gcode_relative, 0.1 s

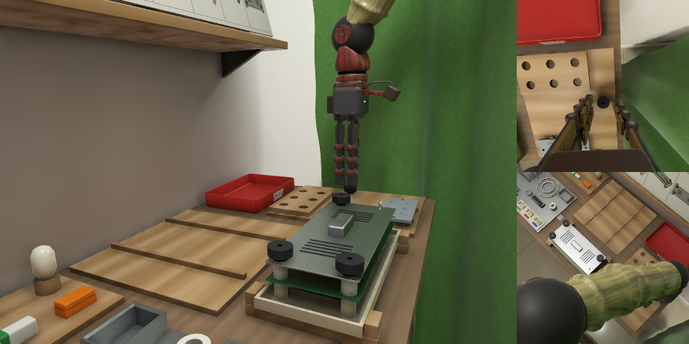R 384 -469 873, 0 0 -100, -64 -77 0, 38. Camera 705 248 1056, -16 -96 -22, -98 18 -3

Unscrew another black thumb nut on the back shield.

G91 G1 X3.7 Y7.5 Z16.5 A-0.2 B-0.2 C-7.8 S38.5
